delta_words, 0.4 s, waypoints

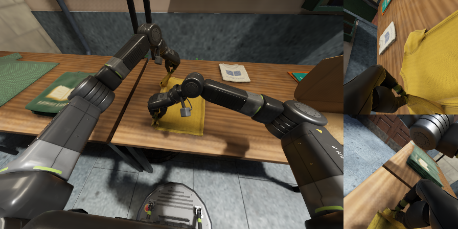R -77 411 301, -21 98 1, -98 -21 6, 0, tips 15 38 125, 17 51 126, 7 45 63, -10 43 56, -22 42 51. L -11 358 573, -15 94 30, -97 -8 -23, 0, tips 14 -40 125, 16 -53 126, 6 -45 63, -10 -43 56, -22 -42 51. Base. Camera 1293, -1 79 61, 100 1 0

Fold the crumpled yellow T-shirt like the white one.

R right 21 down 5 near 3 tipleft 4t502521492i503480491m500500500r500500500l500500500 L right 53 down 16 near 9 tipaway 3 cw 3 tipleft 2t503479492i504520492m500500500r500500500l500500500 B500500500
